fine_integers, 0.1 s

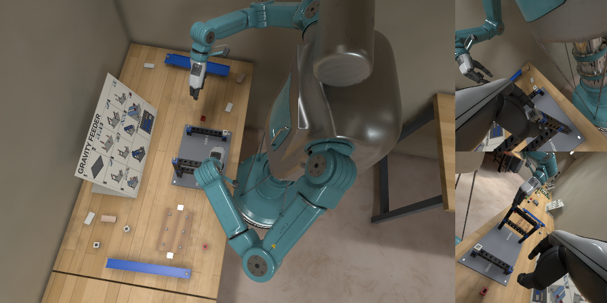R 410 -140 270, 0 0 -100, 25 97 0, 21, tips 15 22 125, 15 73 125, 6 43 74. L 312 133 225, 0 3 -100, 8 100 3, 21, tips 15 -21 124, 16 -72 126, 6 -43 73. Base. Camera 301 484 1282, -2 -36 -93, -100 -8 5
41044,-13952,27026,-3998,-31153,17,2143,1542,2153,12454,1498,7271,12521,644,4321,7370,31245,13266,22507,1179,31374,509,2132,1528,-2134,12433,1557,-7226,12570,624,-4305,7254,0,0,0

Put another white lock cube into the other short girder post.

41044,-13952,27024,-3998,-31154,17,2185,1552,2163,12456,1512,7319,12543,642,4331,7393,31243,13263,23491,1179,31372,508,2160,1546,-2078,12435,1555,-7215,12567,620,-4308,7404,0,-3,-2
